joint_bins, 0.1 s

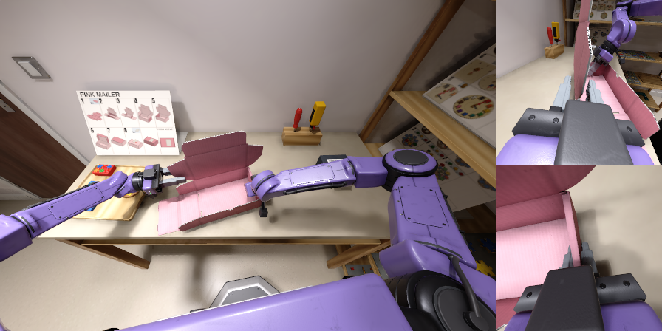R joints 88 43 71 121 -113 -79 106, 489 -100 25, 53 6 -85, 14 -99 1, 13. L joints 87 59 63 86 34 -73 -110, 526 164 127, 6 -100 -5, -99 -5 -14, 32. Torso joints 704. Base. Camera 123 -13 616, 64 -11 -76, -17 -99 0

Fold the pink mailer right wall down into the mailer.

128 128 128 128 128 128 128 11 130 131 127 124 127 122 134 94 128 128 128 128
